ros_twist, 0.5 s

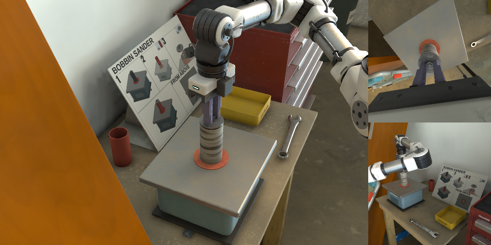R 590 104 284, 0 0 -100, -21 -98 0, 18. Base. Camera 250 823 877, 40 -69 -61, -88 -48 -3

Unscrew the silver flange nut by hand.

twist: {linear: {x: 0.000, y: 0.000, z: 0.000}, angular: {x: 0.00, y: 0.00, z: 1.79}}
gripper: {position: 0.000}
cmd_vel: {linear: {x: 0.000, y: 0.000}, angular: {z: 0.000}}
